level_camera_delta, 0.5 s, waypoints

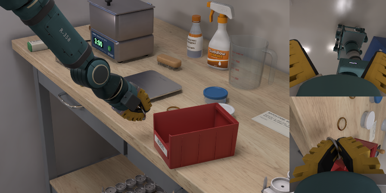R -7 563 1042, 57 71 41, 57 -71 41, 0. L -305 302 1153, 0 100 0, 57 0 -82, 87. Camera 1551, 0 45 89, 100 0 0

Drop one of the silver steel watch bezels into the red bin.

R567450477500500500500 L500500500500500500501
